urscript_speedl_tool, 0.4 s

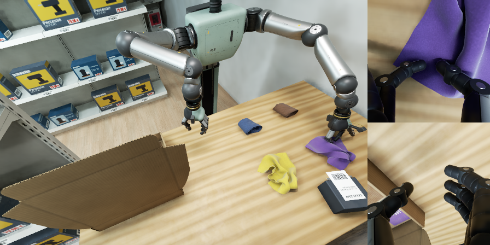R -16 620 508, 0 100 0, 99 0 -16, 45, tips 0 -32 145, 23 31 147, 0 31 147, -23 30 147. L 691 789 495, 14 96 -26, -92 3 -39, 13, tips 0 19 142, 23 -93 137, 0 -11 143, -23 -92 137. Base. Camera 805, -9 74 66, 99 12 0

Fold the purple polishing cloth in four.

speedl(in_tool([0.000, 0.000, 0.000, 0.00, 0.00, 0.00]), a=5) # right
rq_move(164) # right
set_thumb([0.000, 0.000, 0.000]) # right
set_index([0.000, 0.000, 0.000]) # right
set_middle([0.000, 0.000, 0.000]) # right
set_ring([0.000, 0.000, 0.000]) # right
speedl(in_tool([0.004, 0.001, -0.008, 0.01, 0.01, 0.00]), a=5) # left
rq_move(185) # left
set_thumb([0.000, 0.010, 0.004]) # left
set_index([0.000, -0.004, -0.005]) # left
set_middle([0.000, 0.000, -0.001]) # left
set_ring([0.000, 0.000, 0.000]) # left
set_base([0.000, 0.000, 0.000])
